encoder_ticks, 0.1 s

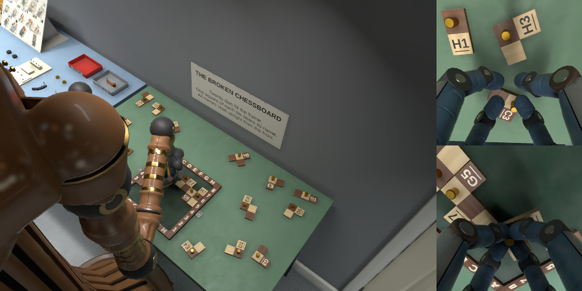R joints 5 0 -39 111 0 -111 -63, 447 4 74, 0 -1 -100, -11 99 -1, 8, tips 0 -13 178, 13 0 178, 0 14 178, -13 0 178. L joints 19 -16 1 125 1 -109 27, 381 352 71, 1 -1 -100, -68 -73 0, 26, tips 0 23 178, 22 0 179, 0 -23 178, -23 0 179. Torso joints 521. Base. Camera -51 -607 1202, 51 39 -77, 63 -77 3
2104,2045,1608,3308,2042,787,1332,8,0,-13,178,13,0,178,0,14,178,-13,0,178,2266,1863,2063,3475,2062,807,2355,26,0,23,178,22,0,179,0,-23,178,-23,0,179,521,0,0,2048

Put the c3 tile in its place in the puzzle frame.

2078,2075,1588,3278,2068,796,1296,0,0,-4,172,-2,1,169,0,-2,168,4,0,168,2286,1876,2111,3454,2068,815,2295,26,0,22,178,22,0,179,0,-22,178,-24,0,178,521,0,0,2048
